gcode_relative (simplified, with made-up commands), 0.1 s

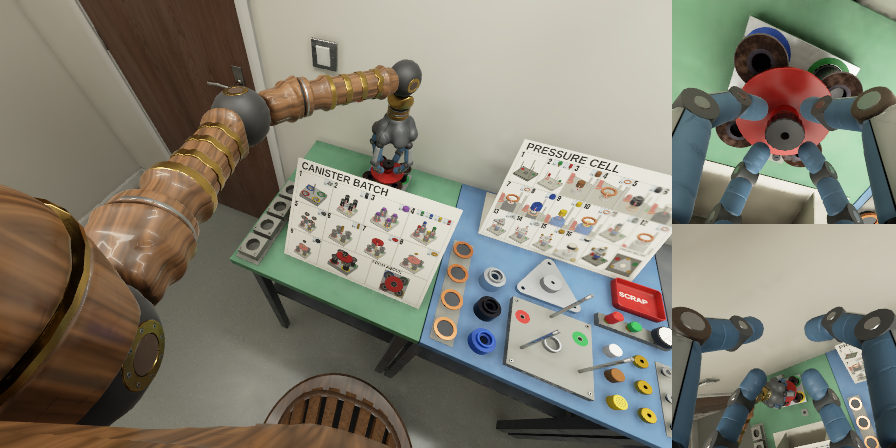R 744 -254 1682, 77 0 -64, -63 -19 -75, 60, tips 0 -40 179, 39 0 178, 0 40 179, -39 0 179. L 832 78 970, 0 0 -100, 86 -51 0, 49, tips 0 34 179, 35 0 178, 0 -34 179, -34 0 178. Base. Camera 108 21 1641, 54 18 -82, 31 -95 0

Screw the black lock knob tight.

T2 G91 G1 X-1.4 Y-0.2 Z13.9 A0.0 B0.0 C0.0 S53.1
T2 M100 (thumb) 0.0 3.4 0.0
T2 M100 (index) 2.7 0.1 0.0
T2 M100 (middle) 0.2 -3.0 0.7
T2 M100 (ring) -4.2 -0.6 0.0
